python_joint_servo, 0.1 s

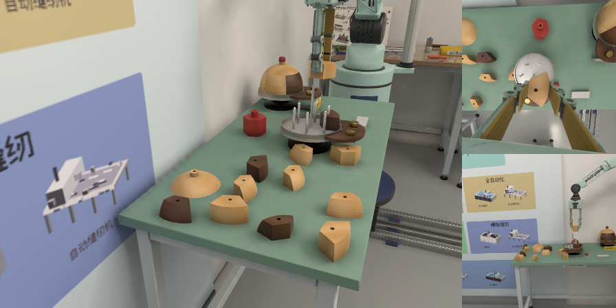R joints 21 28 96 1 55 95, 745 -273 265, 3 0 -100, -89 45 -3, 52. Torso joints 41. Base. Camera 1923 -396 512, -90 -12 -43, -12 99 -2
arm.servo_j([0.370, 0.481, 1.675, 0.012, 0.961, 1.658])
arm.gripper.move(0.052)
torso.move(0.041)
base.move(0.000, 0.000, 0.000)

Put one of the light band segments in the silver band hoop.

arm.servo_j([0.380, 0.487, 1.758, 0.001, 0.894, 1.540])
arm.gripper.move(0.043)
